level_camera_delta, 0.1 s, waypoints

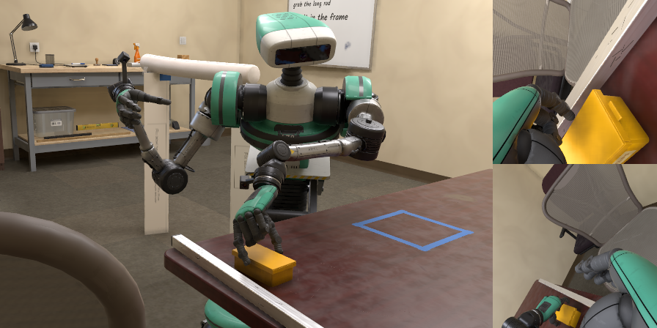R -233 167 1316, 87 12 -48, -49 12 -87, 96, tips 15 -12 123, 21 106 124, 4 106 125, -13 107 122, -28 104 102. L 45 419 990, 33 86 -39, 75 0 66, 50, tips 15 -2 124, 15 -90 125, 7 -44 69, -10 -41 61, -22 -41 55. Camera 464, 1 23 97, 100 -3 0

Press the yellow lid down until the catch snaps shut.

R500500500 L500499500501500500501t500499500i500500500m500500505r500502502l501501503
